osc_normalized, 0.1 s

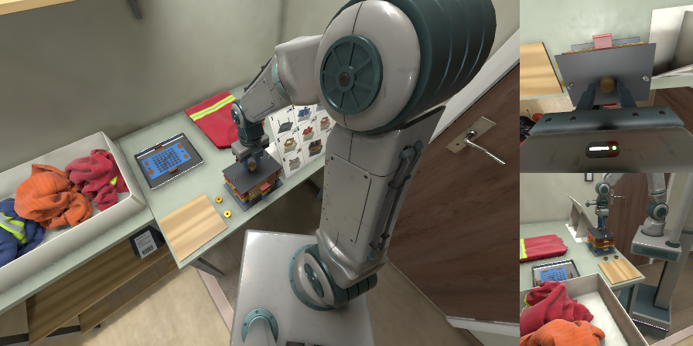R 377 223 157, 0 0 -100, 67 -74 0, 41. Base. Head 6 57. Camera -8 156 703, 54 5 -84, 10 -100 0

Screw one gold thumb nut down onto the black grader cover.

[-0.016, 0.031, 0.016, 0.001, -0.001, -0.093, 0.26, 0.000, 0.000, 0.000, 0.000, 0.000]
